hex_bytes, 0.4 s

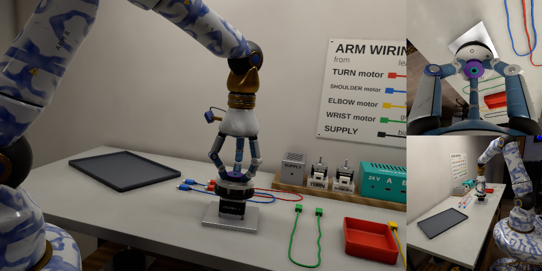R 87 238 716, 0 100 0, 96 0 28, 34, tips 0 -25 146, 22 12 146, -22 12 146. Base. Camera 346, 1 21 98, 100 -6 0

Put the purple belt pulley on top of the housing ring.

8008007F4800800800AF780076582D8BC87E83473A863836800800800
